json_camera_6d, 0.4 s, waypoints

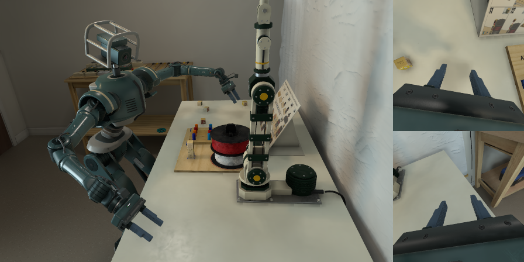R -132 305 929, 83 56 -9, -38 43 -82, 56. L 261 -203 1957, 55 83 11, -45 41 -80, 56. Base. Camera 786, -6 -90 -44
{"right": {"position": [-0.132, 0.305, 0.929], "rotation": [0.418, -0.714, -0.562, -0.377, 0.426, -0.822], "gripper": 0.056}, "left": {"position": [0.261, -0.203, 1.957], "rotation": [0.702, -0.393, -0.594, -0.448, 0.405, -0.797], "gripper": 0.056}, "base": [0.000, 0.000, 0.000]}

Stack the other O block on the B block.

{"right": {"position": [-0.132, 0.305, 0.929], "rotation": [0.418, -0.714, -0.562, -0.377, 0.426, -0.822], "gripper": 0.056}, "left": {"position": [0.310, -0.229, 2.053], "rotation": [0.787, -0.562, -0.256, 0.019, 0.437, -0.899], "gripper": 0.056}, "base": [0.000, 0.000, 0.000]}
